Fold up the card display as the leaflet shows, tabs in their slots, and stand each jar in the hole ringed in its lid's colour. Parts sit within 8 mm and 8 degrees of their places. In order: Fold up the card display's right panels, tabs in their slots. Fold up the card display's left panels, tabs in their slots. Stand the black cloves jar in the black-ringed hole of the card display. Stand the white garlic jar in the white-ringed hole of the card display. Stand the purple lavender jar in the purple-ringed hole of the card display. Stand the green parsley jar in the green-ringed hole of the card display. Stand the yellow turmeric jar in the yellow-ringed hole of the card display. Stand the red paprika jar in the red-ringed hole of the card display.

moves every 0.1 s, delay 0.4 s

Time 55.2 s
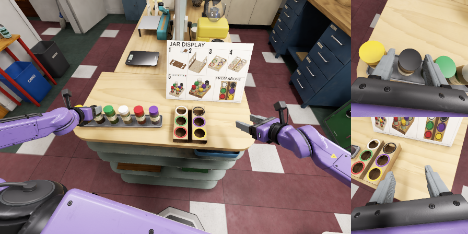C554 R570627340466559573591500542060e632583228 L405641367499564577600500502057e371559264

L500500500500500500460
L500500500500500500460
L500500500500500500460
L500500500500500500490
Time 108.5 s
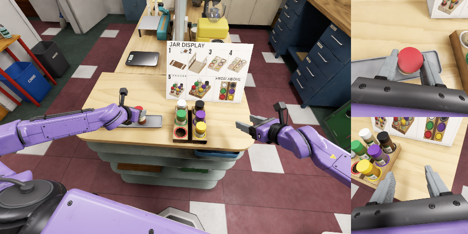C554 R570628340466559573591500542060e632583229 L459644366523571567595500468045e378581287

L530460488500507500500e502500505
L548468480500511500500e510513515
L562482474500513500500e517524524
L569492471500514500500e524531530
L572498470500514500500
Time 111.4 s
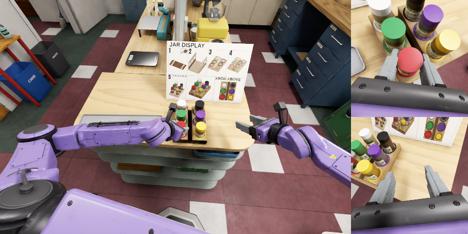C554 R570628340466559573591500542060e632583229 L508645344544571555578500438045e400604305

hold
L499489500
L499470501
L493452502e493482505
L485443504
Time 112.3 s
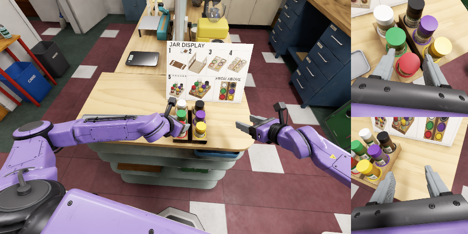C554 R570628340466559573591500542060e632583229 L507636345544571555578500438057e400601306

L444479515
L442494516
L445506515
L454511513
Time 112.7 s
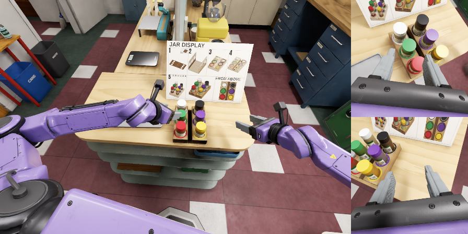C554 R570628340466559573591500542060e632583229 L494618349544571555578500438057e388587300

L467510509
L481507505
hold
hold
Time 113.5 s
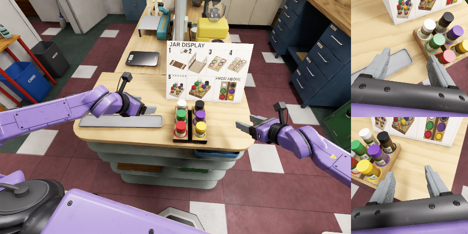C554 R570628340466559573591500542060e632583229 L472619355544571555578500438075e375574283

hold
hold
hold
hold
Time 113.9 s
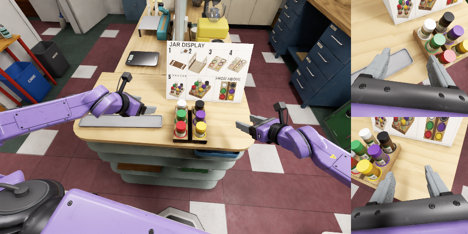C554 R570628340466559573591500542060e632583229 L472620355544571555578500438075e375574283

hold
hold
hold
hold
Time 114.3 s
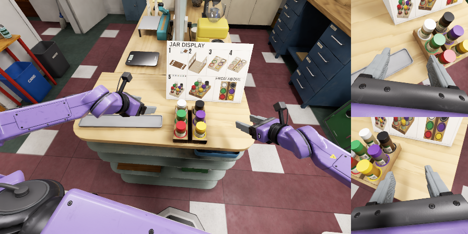C554 R570628340466559573591500542060e632583229 L472620355544571555578500438075e375574283

done
